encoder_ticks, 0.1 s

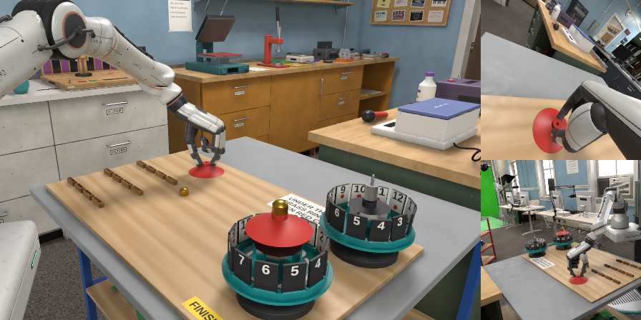R joints -57 61 54 -61 67 71, 594 596 49, 2 -1 -100, 98 -19 2, 10, tips 21 43 176, 22 86 177, 9 62 102, -14 57 91, -30 56 82. Torso joints 518. Base. Camera 335 -515 465, 29 89 -34, 95 -31 2
1403,2742,2660,1354,2810,2851,10,21,43,176,22,86,177,9,62,102,-14,57,91,-30,56,82,518,0,0,2048

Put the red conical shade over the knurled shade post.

1403,2737,2658,1355,2815,2844,0,22,54,173,23,76,175,9,62,98,-14,57,87,-29,57,79,518,0,0,2048
